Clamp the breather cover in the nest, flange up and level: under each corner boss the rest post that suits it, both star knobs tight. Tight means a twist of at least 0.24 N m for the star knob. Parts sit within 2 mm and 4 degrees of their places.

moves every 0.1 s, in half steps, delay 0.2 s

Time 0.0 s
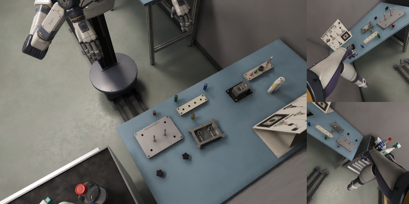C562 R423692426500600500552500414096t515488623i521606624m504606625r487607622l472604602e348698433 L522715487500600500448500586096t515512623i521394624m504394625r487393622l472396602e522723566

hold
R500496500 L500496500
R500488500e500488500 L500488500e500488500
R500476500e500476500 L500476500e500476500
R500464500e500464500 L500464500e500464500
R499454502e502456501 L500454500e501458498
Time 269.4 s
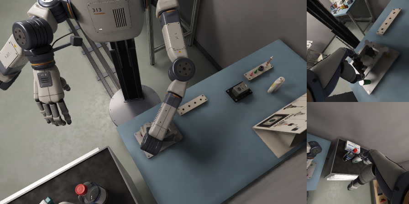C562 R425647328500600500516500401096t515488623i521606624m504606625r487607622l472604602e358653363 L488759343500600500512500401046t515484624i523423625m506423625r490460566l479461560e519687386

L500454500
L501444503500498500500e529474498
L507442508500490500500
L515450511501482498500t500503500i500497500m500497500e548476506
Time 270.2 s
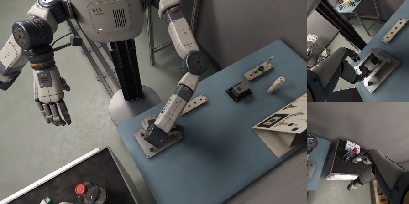C562 R425647328500600500516500401096t515488623i521606624m504606625r487607622l472604602e358653363 L492742345501600499529499404052t515487624i523420625m506419625r490460566l479461560e534680389

L526486521500468500500
L526486521500468500500t500504500i500496500m500496500
L527488519499468502500
L527486519499470502500t500505500i500495500m500496500e548494535
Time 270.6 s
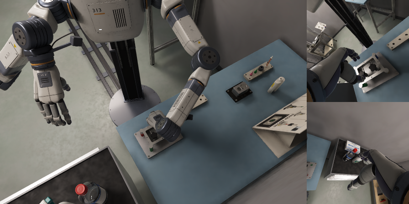C562 R425647328500600500516500401096t515488623i521606624m504606625r487607622l472604602e358653363 L497739350501600500550499414060t515491624i523416625m506415625r490460566l479461560e545681395

L527486519500470500500i500497500m500497500
L527486519502468501500t500505500i500496500m500496500
L527488519502468501500m500497500
L527486519500470500500t500504500i500496500m500496500
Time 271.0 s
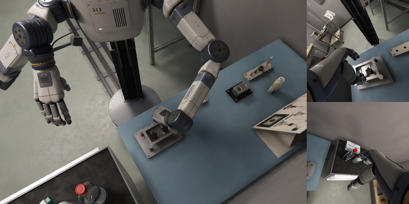C562 R425647328500600500516500401096t515488623i521606624m504606625r487607622l472604602e358653363 L503736354500600500569500427070t515495624i523411626m507411625r490460566l479461560e555680403

L527486519500470500500m500497500
L525486518499468502500t500504500i500496500m500495500
L524486520500468500500i500497500
L526486521500468500500t500505500i500496500m500496500
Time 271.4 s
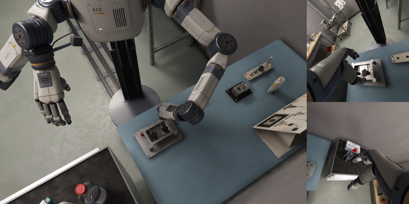C562 R425647328500600500516500401096t515488623i521606624m504606625r487607622l472604602e358653363 L508733358500600500583500445078t515500624i524407626m507407625r490460566l479461560e563679412

L527486519500470500500i500497500
L527488519500470500500t500504500i500496500m500496500e534482546
L527486519499468502500
L527486519499468502500t500504500i500496500m500495500
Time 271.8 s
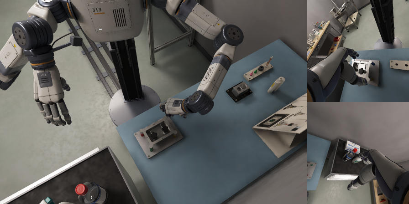C562 R425647328500600500516500401096t515488623i521606624m504606625r487607622l472604602e358653363 L514731362501600500594499465088t515505624i524402626m507402625r490460566l479461560e571676422

L527486519500468500500m500497500
L525486518500470500500t500504500i500496499m500496500
L524488515500472500500
L520490514500478500500t500503499i500497499m500496500
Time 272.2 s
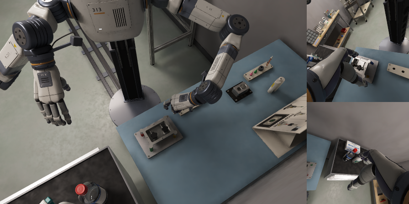C562 R425647328500600500516500401096t515488623i521606624m504606625r487607622l472604602e358653363 L519727366500600499599499488096t515509624i524398625m507398625r490460566l479461560e576673432

L515494511500484500500
L510496507500488500500
hold
L502498501
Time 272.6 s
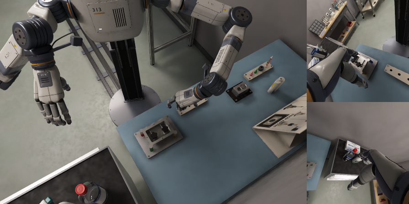C562 R425647328500600500516500401096t515488623i521606624m504606625r487607622l472604602e358653363 L523726368501600499600499501096t515512623i524394624m507394625r490460566l479461560e579671439

hold
hold
hold
hold
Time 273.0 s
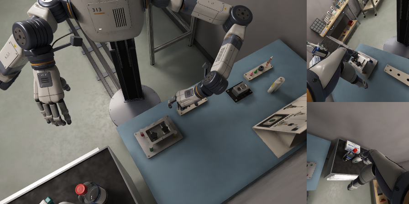C562 R425647328500600500516500401096t515488623i521606624m504606625r487607622l472604602e358653363 L523726368501600499600499502096t515512623i524394624m507394625r490460566l479461560e579670439

hold
hold
hold
hold
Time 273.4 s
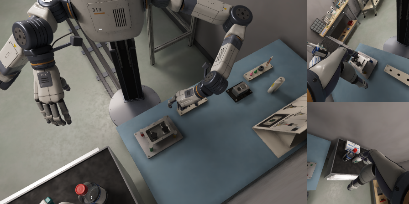C562 R425647328500600500516500401096t515488623i521606624m504606625r487607622l472604602e358653363 L523726368501600499600499502096t515512623i524394624m507394625r490460566l479461560e579670439

hold
hold
hold
hold
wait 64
done
